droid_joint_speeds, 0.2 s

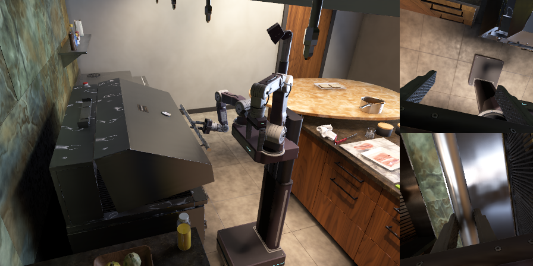R joints 78 86 111 97 107 -108, 361 -424 1154, 97 0 24, 24 0 -97, 29. L joints 35 -7 99 0 88 -35, 261 332 1407, 0 0 -100, 0 -100 0, 110. Torso joints 889. Camera 855 1370 2082, -26 -84 -47, -96 29 1

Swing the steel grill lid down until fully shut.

[-0.01, 0.09, -0.11, 0.01, 0.01, 0.01, 0.78, 0.00, 0.00, 0.00, 0.00, 0.00, 0.00, 0.00, 0.000]
